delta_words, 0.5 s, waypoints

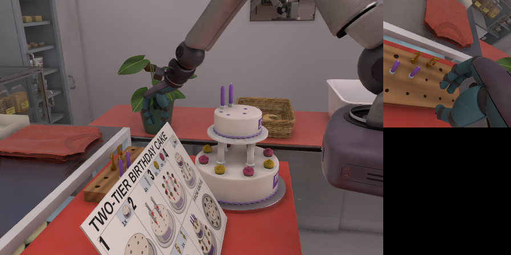R -111 333 964, -1 100 1, -83 -2 56, 25, tips 15 27 124, 23 67 125, 7 67 125, -10 41 66, -21 39 60. Base. Camera 539, -1 35 94, 100 2 0

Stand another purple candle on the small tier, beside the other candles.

R left 99 down 83 away 5 ccw 7 tipright 1i500500500m500500500r500500500l500500500
